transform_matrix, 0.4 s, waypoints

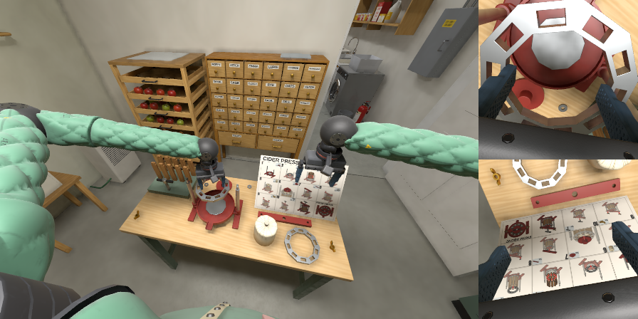R 568 -191 353, 0 0 -100, 0 100 0, 110. L 580 213 225, -1 1 -100, -30 95 1, 87. Camera 147 13 802, 73 13 -67, 17 -99 0
right matrix: -1.000 0.001 -0.003 0.568 0.001 1.000 -0.001 -0.191 0.003 -0.001 -1.000 0.353; gripper: 0.110
left matrix: -0.953 -0.304 -0.006 0.580 -0.304 0.953 0.009 0.213 0.002 0.011 -1.000 0.225; gripper: 0.087

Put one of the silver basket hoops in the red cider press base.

right matrix: -1.000 0.001 -0.001 0.568 0.001 1.000 -0.001 -0.190 0.001 -0.001 -1.000 0.353
left matrix: -0.953 -0.303 -0.002 0.580 -0.303 0.953 0.007 0.215 0.000 0.007 -1.000 0.126; gripper: 0.090
